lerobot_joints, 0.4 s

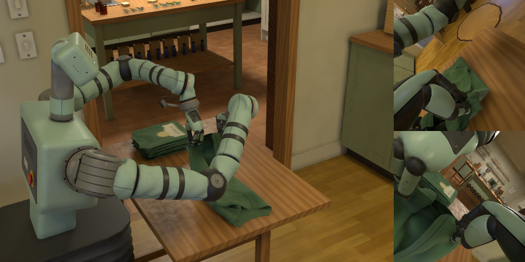R joints 74 25 -25 75 111 -99 -7, 582 2 167, 2 19 -98, 9 98 19, 0, tips 10 33 104, 18 39 105, 4 42 105. L joints 102 47 -74 101 122 -77 16, 472 5 168, -3 21 -98, -15 97 21, 0, tips 12 -27 105, 18 -39 104, 3 -40 106. Torso joints 188. Base. Camera -127 -1206 903, 40 79 -45, 88 -47 -5
{"right_j1.pos": 73.6, "right_j2.pos": 24.7, "right_j3.pos": -24.7, "right_j4.pos": 74.8, "right_j5.pos": 111.5, "right_j6.pos": -98.7, "right_j7.pos": -7.5, "right_grip.pos": 0, "right_thumb_x.pos": 10.3, "right_thumb_y.pos": 32.8, "right_thumb_z.pos": 104.2, "right_index_x.pos": 18.0, "right_index_y.pos": 39.3, "right_index_z.pos": 104.6, "right_middle_x.pos": 4.0, "right_middle_y.pos": 41.6, "right_middle_z.pos": 105.3, "left_j1.pos": 101.7, "left_j2.pos": 47.0, "left_j3.pos": -73.6, "left_j4.pos": 101.0, "left_j5.pos": 122.3, "left_j6.pos": -76.9, "left_j7.pos": 15.6, "left_grip.pos": 1, "left_thumb_x.pos": 11.6, "left_thumb_y.pos": -26.6, "left_thumb_z.pos": 105.0, "left_index_x.pos": 17.9, "left_index_y.pos": -39.0, "left_index_z.pos": 104.5, "left_middle_x.pos": 3.2, "left_middle_y.pos": -40.4, "left_middle_z.pos": 105.7, "t1.pos": 187.5, "forward.pos": 0.0, "left.pos": 0.0, "turn_left.pos": 0.0}

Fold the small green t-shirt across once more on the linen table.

{"right_j1.pos": 73.6, "right_j2.pos": 25.3, "right_j3.pos": -24.3, "right_j4.pos": 75.1, "right_j5.pos": 112.4, "right_j6.pos": -99.0, "right_j7.pos": -7.3, "right_grip.pos": 0, "right_thumb_x.pos": 18.0, "right_thumb_y.pos": 69.4, "right_thumb_z.pos": 81.9, "right_index_x.pos": 14.0, "right_index_y.pos": 15.3, "right_index_z.pos": 89.6, "right_middle_x.pos": 4.2, "right_middle_y.pos": 28.0, "right_middle_z.pos": 96.9, "left_j1.pos": 103.0, "left_j2.pos": 46.1, "left_j3.pos": -73.9, "left_j4.pos": 100.0, "left_j5.pos": 123.4, "left_j6.pos": -78.0, "left_j7.pos": 16.2, "left_grip.pos": 0, "left_thumb_x.pos": 17.9, "left_thumb_y.pos": -67.6, "left_thumb_z.pos": 81.9, "left_index_x.pos": 13.6, "left_index_y.pos": -15.0, "left_index_z.pos": 88.8, "left_middle_x.pos": 5.2, "left_middle_y.pos": -25.4, "left_middle_z.pos": 96.7, "t1.pos": 187.5, "forward.pos": 0.1, "left.pos": 0.0, "turn_left.pos": 0.0}
